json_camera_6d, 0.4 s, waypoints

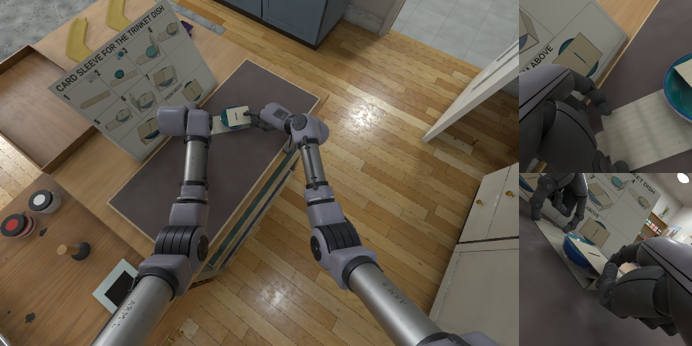R 2 -170 825, -38 4 92, -69 -67 -26, 0, tips 33 78 94, 26 110 121, 5 40 64, -11 38 59, -27 36 54. L -204 -167 818, 17 33 93, 30 88 -36, 35, tips 15 -12 122, 24 -80 123, 5 -44 70, -11 -40 62, -27 -38 56. Base. Camera 727, 0 -36 -93
{"right": {"position": [0.002, -0.170, 0.825], "rotation": [-0.610, 0.739, -0.286, -0.694, -0.673, -0.256], "gripper": 0.000, "thumb": [0.033, 0.078, 0.094], "index": [0.026, 0.110, 0.121], "middle": [0.005, 0.040, 0.064], "ring": [-0.011, 0.038, 0.059], "little": [-0.027, 0.036, 0.054]}, "left": {"position": [-0.204, -0.167, 0.818], "rotation": [0.937, -0.345, -0.052, 0.304, 0.881, -0.364], "gripper": 0.035, "thumb": [0.015, -0.012, 0.122], "index": [0.024, -0.080, 0.123], "middle": [0.005, -0.044, 0.070], "ring": [-0.011, -0.040, 0.062], "little": [-0.027, -0.038, 0.056]}, "base": [0.000, 0.000, 0.000]}

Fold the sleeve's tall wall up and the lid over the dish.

{"right": {"position": [0.002, -0.168, 0.828], "rotation": [-0.612, 0.738, -0.285, -0.700, -0.673, -0.240], "gripper": 0.000, "thumb": [0.033, 0.078, 0.095], "index": [0.025, 0.103, 0.123], "middle": [0.005, 0.041, 0.064], "ring": [-0.012, 0.037, 0.060], "little": [-0.027, 0.036, 0.054]}, "left": {"position": [-0.205, -0.165, 0.816], "rotation": [0.938, -0.343, -0.048, 0.303, 0.881, -0.363], "gripper": 0.020, "thumb": [0.016, -0.022, 0.120], "index": [0.023, -0.069, 0.121], "middle": [0.005, -0.044, 0.066], "ring": [-0.011, -0.040, 0.058], "little": [-0.027, -0.038, 0.054]}, "base": [0.000, 0.000, 0.000]}
